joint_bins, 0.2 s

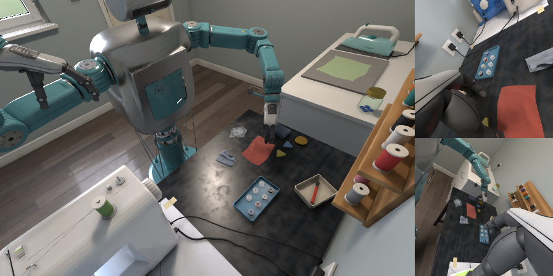R joints 86 75 -11 109 127 -115 -6, 310 -360 452, 0 0 -100, 50 87 0, 96, tips 15 -12 123, 21 106 124, 4 106 125. L joints 89 46 -92 92 84 -44 -4, 574 165 97, 0 0 -100, -64 77 0, 67, tips 15 -6 124, 21 -88 125, 4 -89 125. Torso joints 241. Camera 841 -398 693, -53 46 -71, 72 69 -9

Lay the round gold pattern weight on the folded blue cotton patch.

128 128 128 128 128 128 128 255 128 128 128 128 128 128 128 128 128 128 132 130 114 117 127 154 180 128 128 128 128 128 128 128 128 128 128
